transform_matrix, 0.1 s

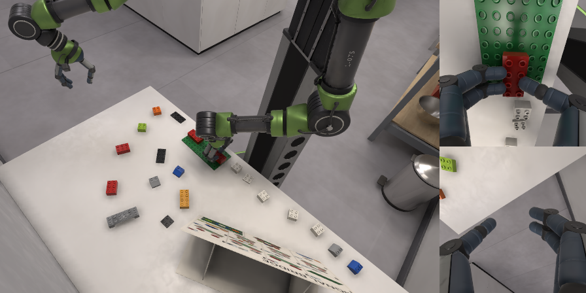R 646 -227 964, -1 0 -100, 100 1 -1, 46, tips 0 -33 146, 12 31 146, -12 31 146. L 216 86 787, 0 0 -100, -92 -40 0, 15, tips 0 16 128, 12 -16 130, -12 -15 129. Base. Camera 488 618 1629, -28 -54 -80, -94 33 11
right matrix: -0.009 1.000 -0.011 0.646 1.000 0.009 -0.004 -0.227 -0.004 -0.011 -1.000 0.964; gripper: 0.046; thumb: 0.000 -0.033 0.146; index: 0.012 0.031 0.146; middle: -0.012 0.031 0.146
left matrix: 0.403 -0.915 -0.005 0.216 -0.915 -0.403 0.004 0.086 -0.005 0.003 -1.000 0.787; gripper: 0.015; thumb: 0.000 0.016 0.128; index: 0.012 -0.016 0.130; middle: -0.012 -0.015 0.129
base: 0.000 0.000 0.000

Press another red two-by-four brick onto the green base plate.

right thumb: 0.000 -0.033 0.145; index: 0.012 0.030 0.146; middle: -0.012 0.030 0.146
left matrix: 0.403 -0.915 -0.008 0.216 -0.915 -0.403 -0.005 0.087 0.001 0.009 -1.000 0.770; gripper: 0.000; thumb: 0.000 0.008 0.124; index: 0.012 -0.008 0.127; middle: -0.012 -0.008 0.127
